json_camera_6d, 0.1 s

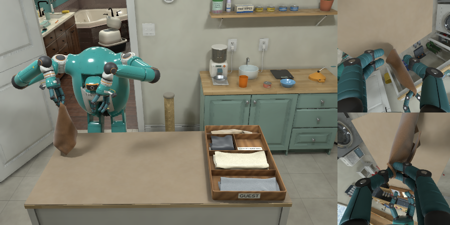R -593 -49 1675, 31 95 7, 23 -15 96, 0, tips 0 -6 143, 12 7 145, -12 7 144. L -383 -15 1663, -34 90 25, -49 5 -87, 40, tips 0 29 146, 12 -28 146, -12 -28 147. Base. Camera 1878, -3 -87 -48
{"right": {"position": [-0.593, -0.049, 1.675], "rotation": [-0.923, 0.284, 0.259, 0.225, -0.145, 0.963], "gripper": 0.000, "thumb": [0.000, -0.006, 0.143], "index": [0.012, 0.007, 0.145], "middle": [-0.012, 0.007, 0.144]}, "left": {"position": [-0.383, -0.015, 1.663], "rotation": [0.799, 0.423, -0.427, -0.493, 0.054, -0.869], "gripper": 0.040, "thumb": [0.000, 0.029, 0.146], "index": [0.012, -0.028, 0.146], "middle": [-0.012, -0.028, 0.147]}, "base": [0.000, 0.000, 0.000]}

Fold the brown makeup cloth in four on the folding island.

{"right": {"position": [-0.591, -0.053, 1.674], "rotation": [-0.942, 0.252, 0.222, 0.197, -0.121, 0.973], "gripper": 0.000, "thumb": [0.000, 0.010, 0.133], "index": [0.012, -0.007, 0.138], "middle": [-0.012, -0.006, 0.138]}, "left": {"position": [-0.373, -0.015, 1.663], "rotation": [0.825, 0.485, -0.290, -0.386, 0.109, -0.916], "gripper": 0.040, "thumb": [0.000, 0.029, 0.146], "index": [0.012, -0.028, 0.146], "middle": [-0.012, -0.028, 0.147]}, "base": [0.000, 0.000, 0.000]}
